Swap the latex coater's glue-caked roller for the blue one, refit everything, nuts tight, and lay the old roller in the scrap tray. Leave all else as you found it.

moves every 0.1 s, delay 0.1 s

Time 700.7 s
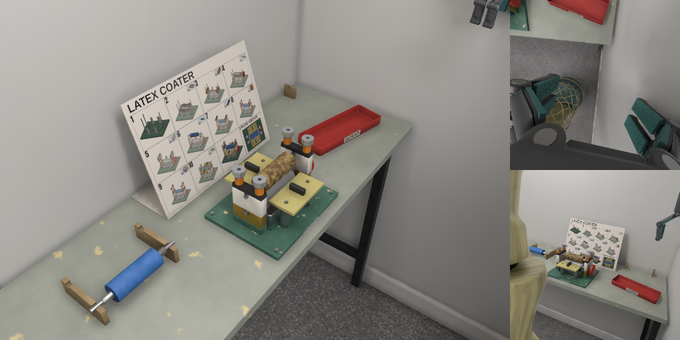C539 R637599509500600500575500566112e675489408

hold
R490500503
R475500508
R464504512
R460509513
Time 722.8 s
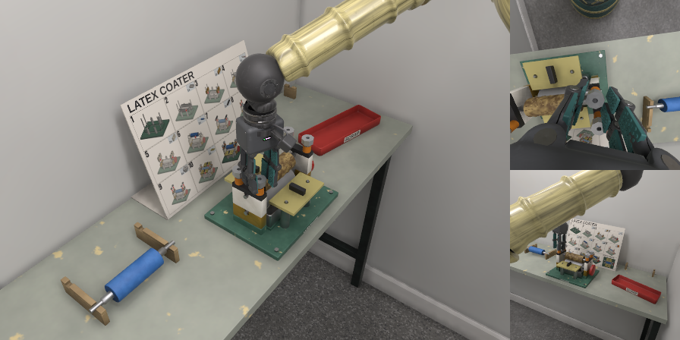C539 R500653430500600500408500461033e605552468

R500500499501554500500e496481487
R500499499500554500500
R500499500500554500500
R500499500500554500500e494478482
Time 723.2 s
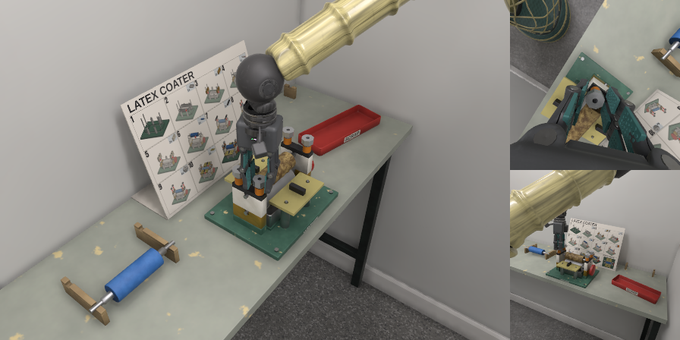C539 R500653430500600499408500540033e604544463

R500499499501555500500e493478481
R500500499501556500500
R500499499500556500500e490475475
R500499499500556500500
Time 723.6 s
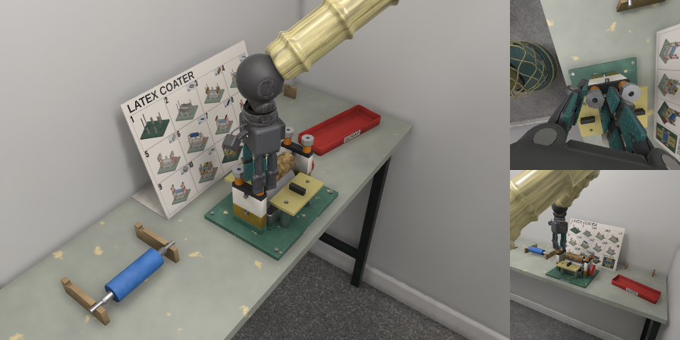C539 R500653430500600500467500595033e600533454

R500499500501556500500e489475470
R500499500501556500500
R500499500500556500500
R499499500500556501500e484477463
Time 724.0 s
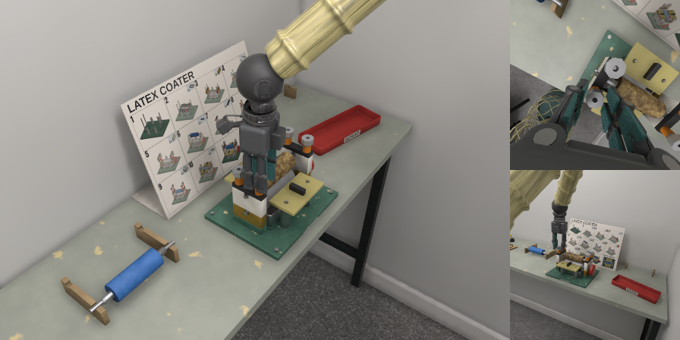C539 R500653430500600500549500587033e595523441

R499499499501555500500
R500500499500555500500e482481460
R500499499500556500500
R501499500501556500500e481485458
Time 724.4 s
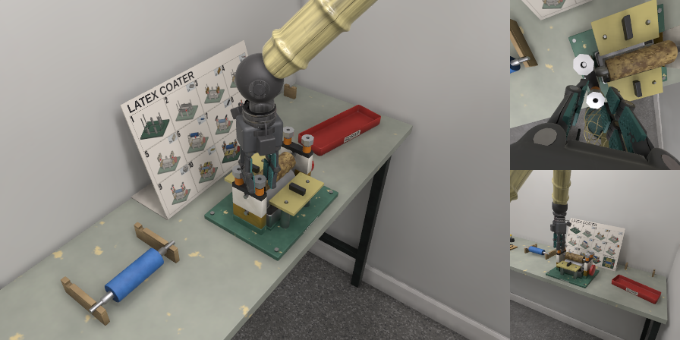C539 R499653430500600499598500522033e588513424

R500499500501556500500
R500500499500555500500
R500499500500543500500
R500499500500521500500
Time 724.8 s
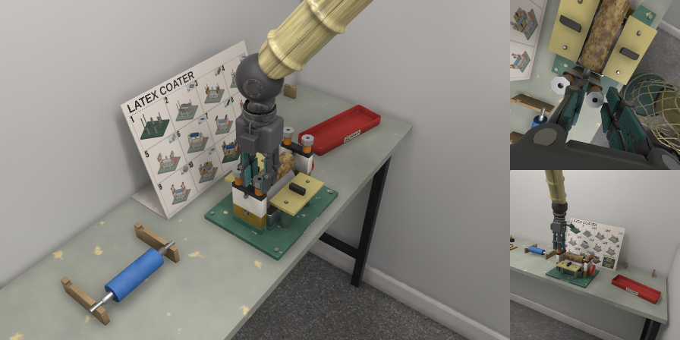C539 R499653430500600500582499443033e579508405

R500500500
hold
hold
hold
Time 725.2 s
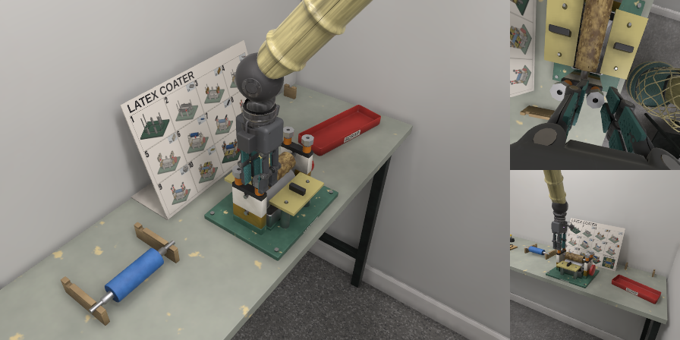C539 R499653430500600499576499435033e576507401

hold
R501500499
R501500499
hold
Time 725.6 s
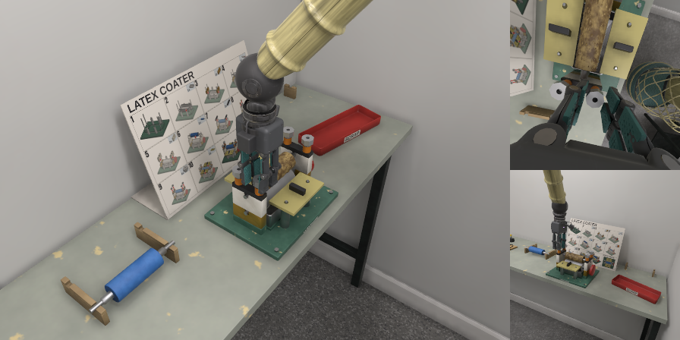C539 R500653430500600500576499435033e577507401

hold
R500500500500498500466
R500500500500493500500e504501507
R500500500500475500500
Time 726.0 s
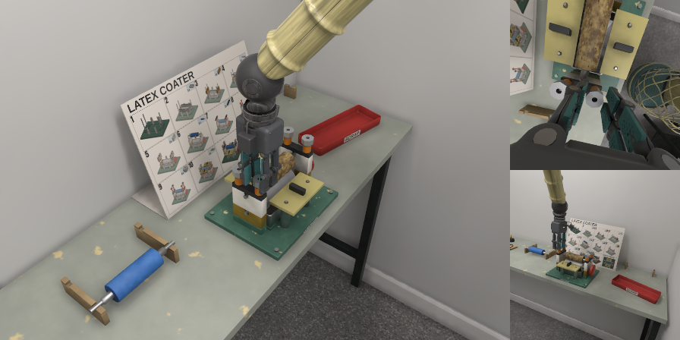C539 R500653430500600500578499437030e577507401

R501500499500455500500e518506536
R501500499500446500500
R500500499499444500500e522513546
R501500499499444500500
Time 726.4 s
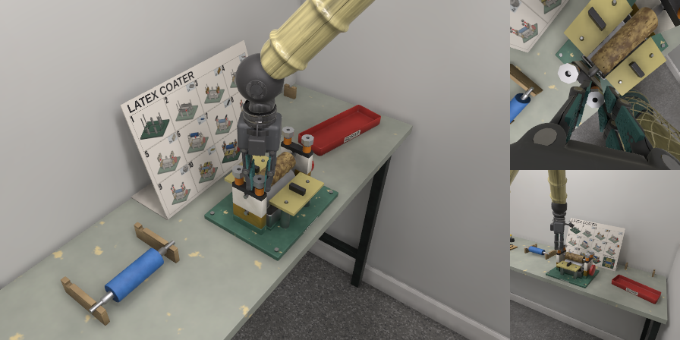C539 R500653430500600501599500487024e583509413

R501500499499444500500e521520548
R501500499499444499500
R500501499499443499500e518525545
R500501499499443499500
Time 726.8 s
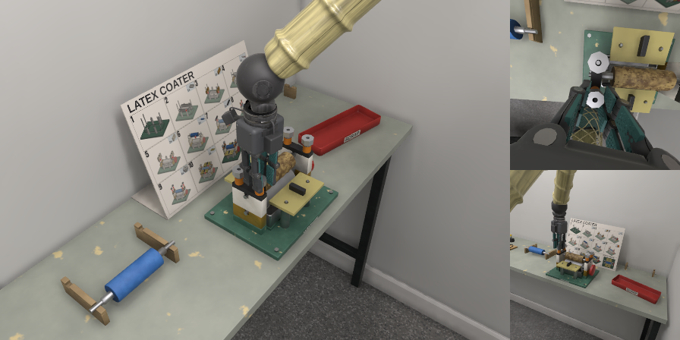C539 R500652430500600501569499573024e591516431

R500501499499444499500e516528540
R500501499499444499500
R501501499499444499500
R501501499499444500500e512529531
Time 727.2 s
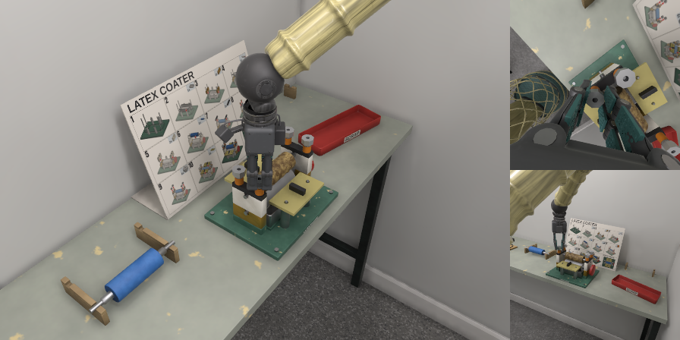C539 R500652430500600501491499600024e598527447

R501501499499444500500
R501501499499443499500e509529526
R500501499499444499500
R500501499499445499500
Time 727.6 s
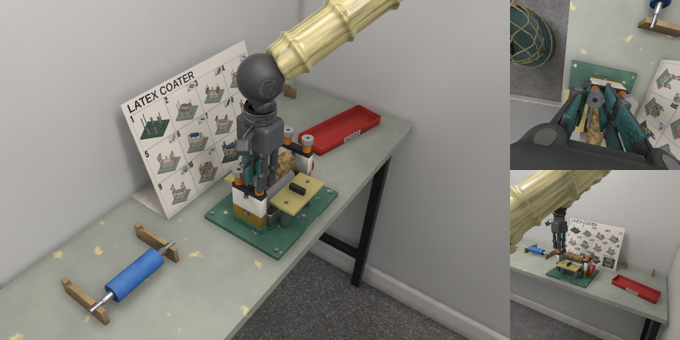C539 R500652430500600501420499560024e602538458

R501501499499446499500e505525519
R501501499499446499500
R501501499499446499500
R500501498499446499500e502520512
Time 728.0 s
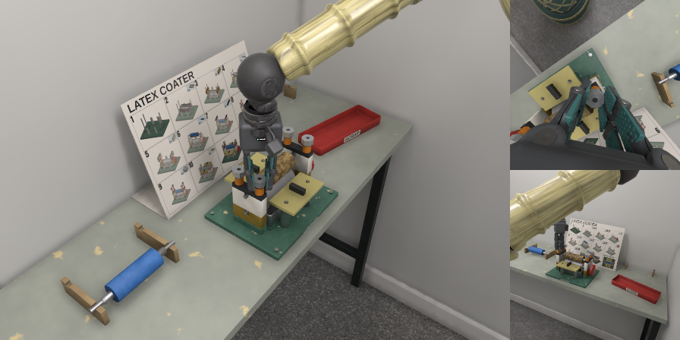C539 R500652430500600501400500493024e605548466

R501501499500447499500
R501501499500447499500e502518510
R500501498500446499500
R500501498500446499500e500516508
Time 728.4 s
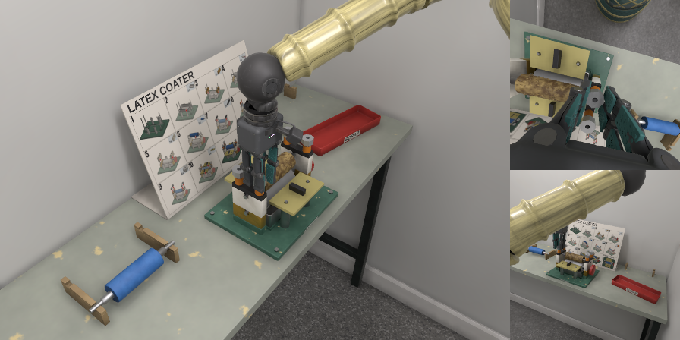C539 R500652430499600500443500418024e607555471

R500501498500446499500
R500501499500458499500
R500502499500480499500
hold
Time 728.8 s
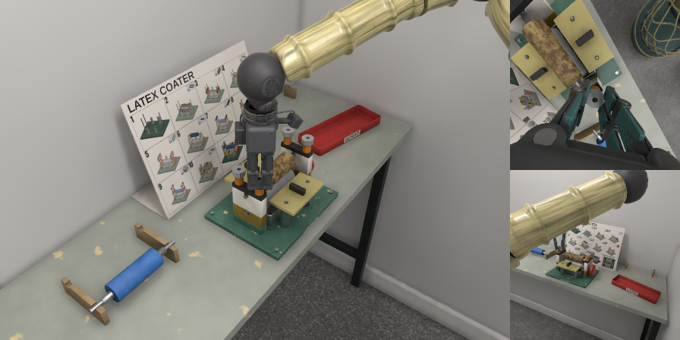C539 R500652430499600500507500400024e607561473

hold
R500502499500501499515
R500502499500506499509
R500501499500524500500e500497499
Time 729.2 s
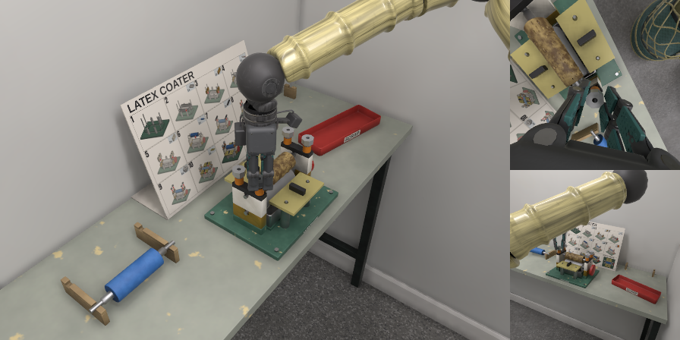C539 R500652430500600500507500400034e607561473

R501499499500542500500
R501498499500550500500
R500499499500551500500e499487493
R500499499500552500500
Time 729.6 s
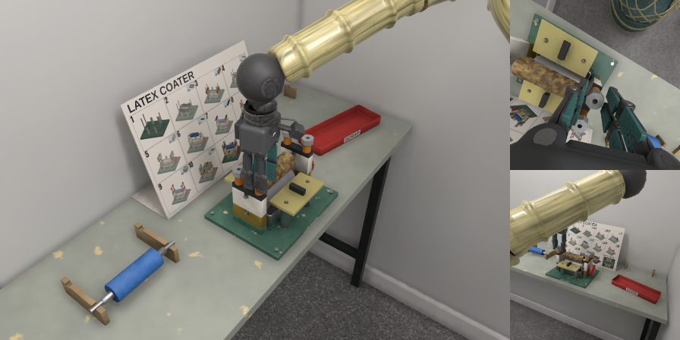C539 R500652430500600500448500415033e606557471

R500500500501554500500e498484491
R500499500501554500500
R500499499500554500500e497483489
R500499499500554501500
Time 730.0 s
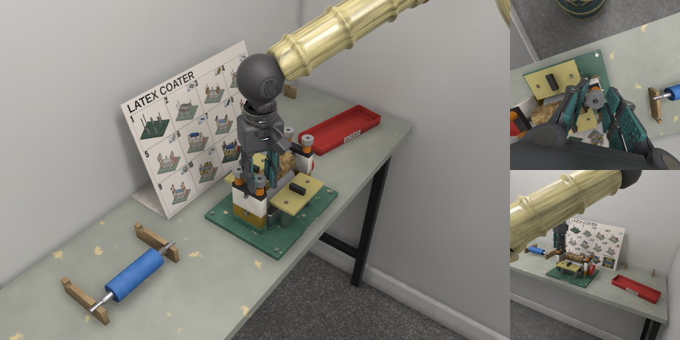C539 R500652430500600500402500478033e605551467

R500500500501554500500e495481487
R500499500500554500500
R499500499500553500500
R500499499500554500500e493477480
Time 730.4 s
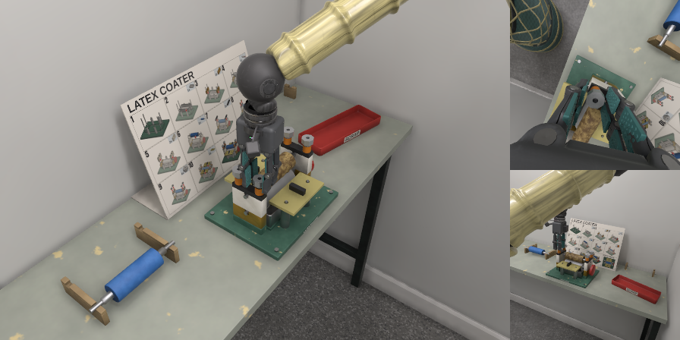C539 R500653430500600500417500556033e604543462

R500499499500555500500
R500499500500556500500e491476476
R500499500501557500500e490475474
R500499499501557500500
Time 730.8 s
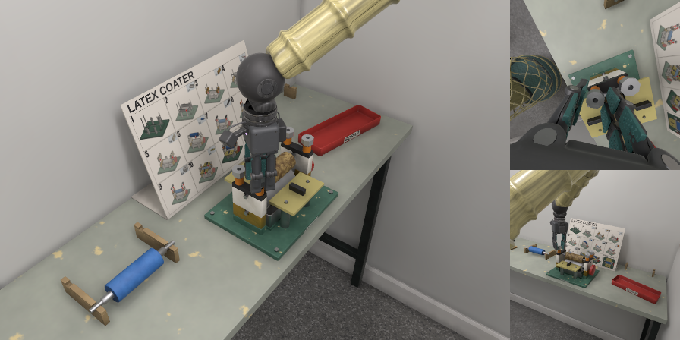C539 R500652430500600499485501599033e600532452

R500499499500556500500
R500499499500556500500e486475466
R500499499500557500500
R500499500500557500500e484478461
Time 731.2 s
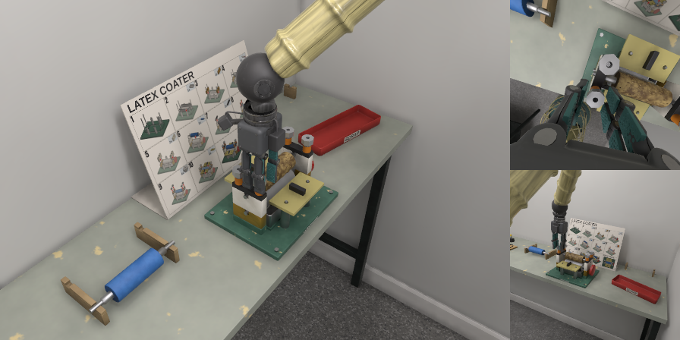C539 R500653430500600500565500576033e594521439

R500499500501556500500
R500499499501549500500e484484464
R500499499500528500500
R500500500500509500500
